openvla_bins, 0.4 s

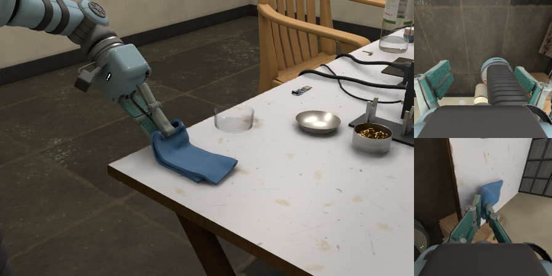R -72 -13 820, 58 79 -19, 47 -52 -72, 7. L -355 -458 1118, -1 89 45, 74 31 -60, 120. Camera 395, 0 -89 -45

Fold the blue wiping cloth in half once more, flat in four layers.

128 127 128 128 128 128 11 128 132 130 128 128 128 255
